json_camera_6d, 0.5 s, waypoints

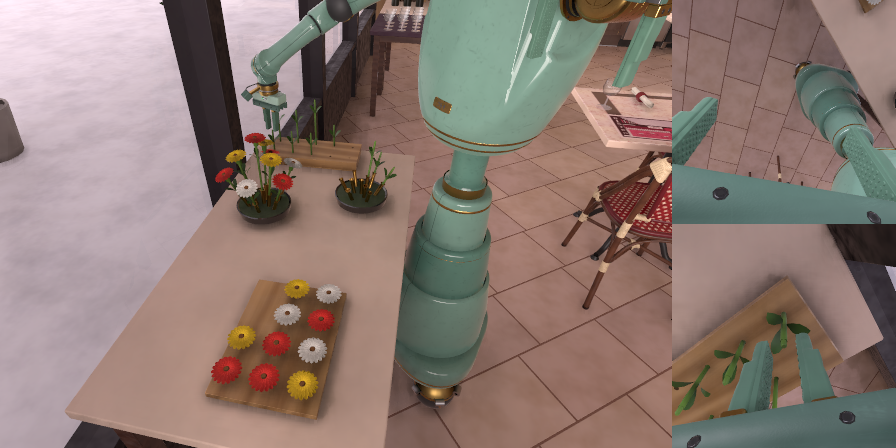R -220 -337 1390, 0 77 63, -84 -35 42, 22. L 295 -200 492, 0 77 63, -49 -55 68, 110. Base. Camera 1551, 0 -77 -63
{"right": {"position": [-0.220, -0.337, 1.390], "rotation": [-0.546, 0.530, -0.649, -0.838, -0.347, 0.422], "gripper": 0.022}, "left": {"position": [0.295, -0.200, 0.492], "rotation": [-0.872, 0.313, -0.376, -0.489, -0.552, 0.675], "gripper": 0.110}, "base": [0.000, 0.000, 0.000]}

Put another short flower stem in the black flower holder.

{"right": {"position": [-0.221, -0.320, 1.402], "rotation": [-0.546, 0.530, -0.649, -0.838, -0.348, 0.421], "gripper": 0.016}, "left": {"position": [0.295, -0.200, 0.492], "rotation": [-0.872, 0.313, -0.376, -0.489, -0.552, 0.675], "gripper": 0.110}, "base": [0.000, 0.000, 0.000]}
